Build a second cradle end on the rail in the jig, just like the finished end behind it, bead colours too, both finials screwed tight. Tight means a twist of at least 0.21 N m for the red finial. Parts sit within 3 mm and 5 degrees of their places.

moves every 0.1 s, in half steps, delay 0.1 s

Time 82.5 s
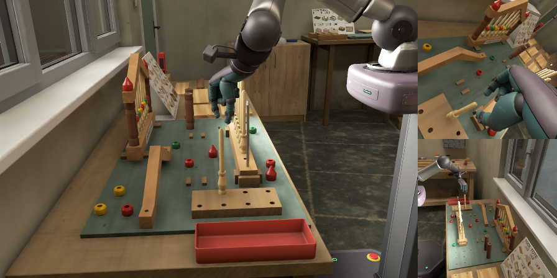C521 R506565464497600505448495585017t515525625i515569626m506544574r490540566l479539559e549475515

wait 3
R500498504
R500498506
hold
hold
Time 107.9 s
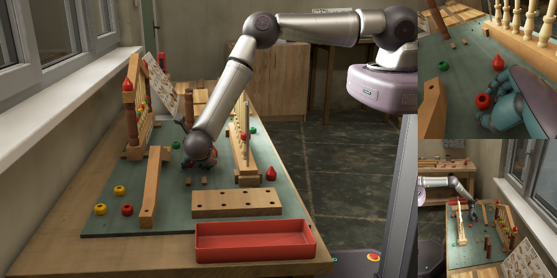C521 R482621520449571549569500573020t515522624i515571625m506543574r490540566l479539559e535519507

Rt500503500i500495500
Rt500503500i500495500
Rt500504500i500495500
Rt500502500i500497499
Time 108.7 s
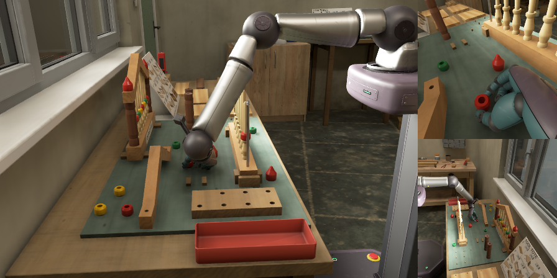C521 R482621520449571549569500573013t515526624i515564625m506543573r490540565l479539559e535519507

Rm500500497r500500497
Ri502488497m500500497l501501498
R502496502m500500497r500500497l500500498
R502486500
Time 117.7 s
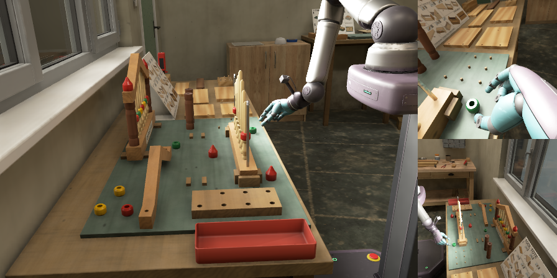C521 R550611594429571499498500600027t515518624i515576625m507543574r490540566l478539559e609494585

hold
R492512502
R480526503
R468538503
R464538500
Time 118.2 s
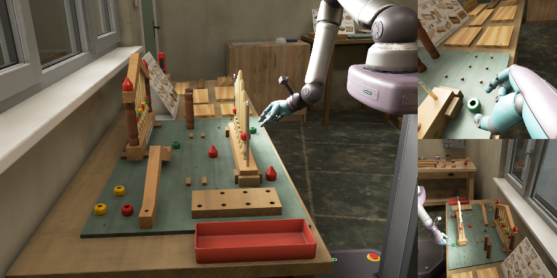C521 R548613595429571499498500600027t515518624i515576625m507543574r490540566l478539559e608496585

R466532498
R474524499
R484516497
hold
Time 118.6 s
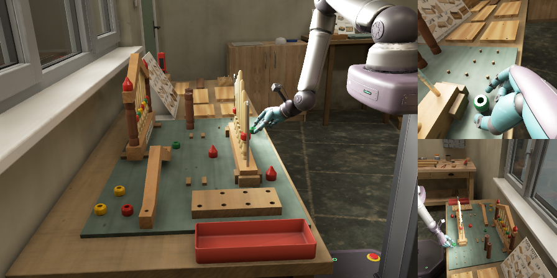C521 R542619595429571498498500600027t515517624i515576625m507543574r490540566l478539559e603502586

hold
Rt500505500i500495500
hold
R502498500i500495500
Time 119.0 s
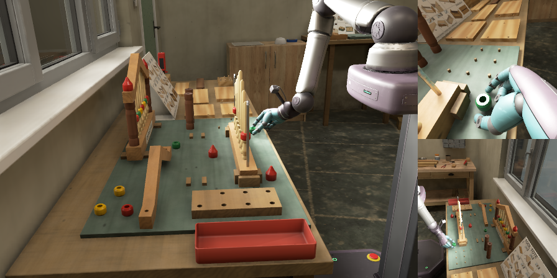C521 R541620595429571499498500600026t516518624i515575625m507543574r490540566l478539559e602503586

Rt500504500i500495500
Ri500495500
Rt500503500i500495500
R500498498t500503500i500495500
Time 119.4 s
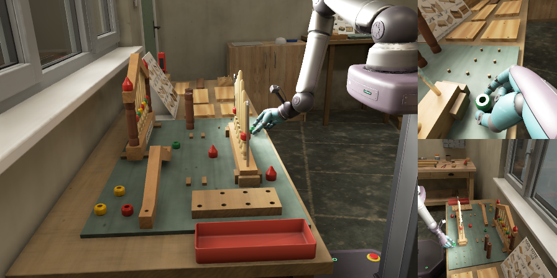C521 R541620595429571499498500600017t516524624i515569625m507543574r490540566l478539559e602503586

Rt499503500i500495500
Rt499504500i500495500
Rt500503499i500496498
Rt501508498i501491497m500500498r500501498l501501498
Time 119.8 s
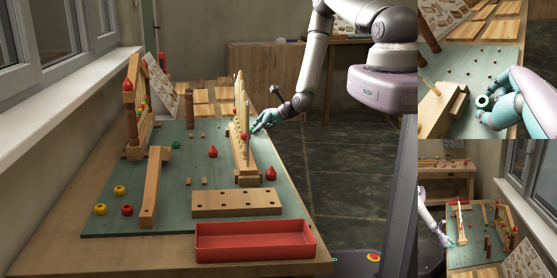C521 R541620595429571499498500600014t515526624i515565626m507543574r490540566l478539559e602503586

Rt501513497i502488496m500500497r500500497
Rm500500497l501501497
Rt501513497m500500497r500500497
Ri502488497m500500497r500500497l500500498
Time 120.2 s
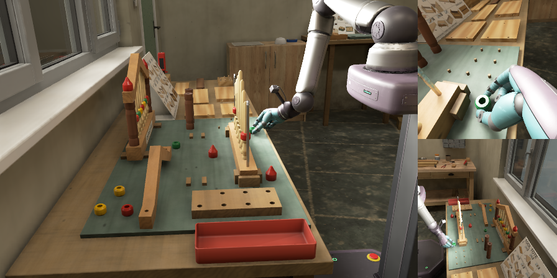C521 R541620595429571499498500600012t515526624i515563625m507543571r490540563l479540557e602503586

Rm500500497l500500498
R502498498m500500497r500500497l500500498
R502488498
R504474498m500500497r500501497l500501498
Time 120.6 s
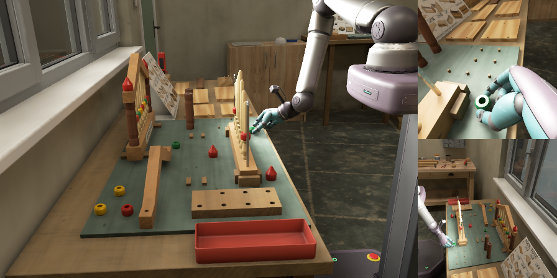C521 R541620595429571499498500600012t515527624i516564625m507543568r490540560l479540554e602503586

R502460498
R502454498
R502464500m500501498r500501498l500501498
hold
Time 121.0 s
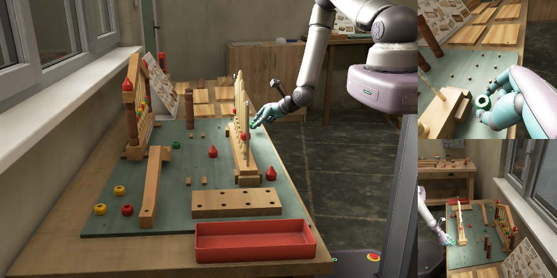C521 R541615595429571499498500600012t515527624i516564625m507543565r490541558l478541553e603498584

hold
Rm500501499r500502499
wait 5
R502500498
hold
hold
R502466494
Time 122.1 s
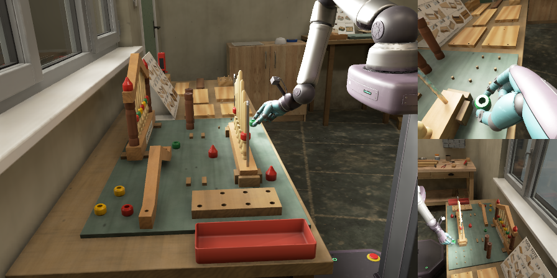C521 R542612595429571498498500600013t515527624i516564625m507545562r490543555l478542551e603495584

R505430488500502500500
R505396480502504500500
R505384474500506500500
R499378470500508500500e511382436
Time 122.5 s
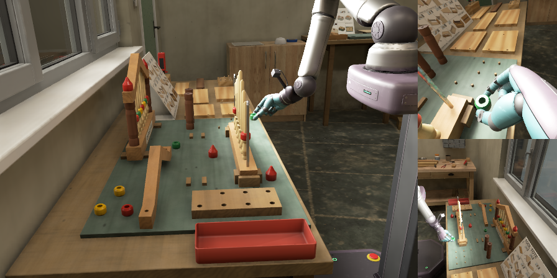C521 R542603594429571500499500600013t515527624i516564625m507545562r490543555l478542551e604486581

R496378466500510500500
R490378459500510500500t502513497
R486380453500510500500
R480382447500512500500
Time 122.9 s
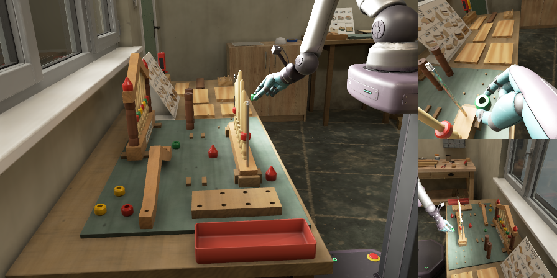C521 R542582589429571503505500600013t516527624i516564625m507545562r490543555l478542551e605465568

R473386441500512500500
R461396432500514500500
R449408428500514500500
R439432425500516500500
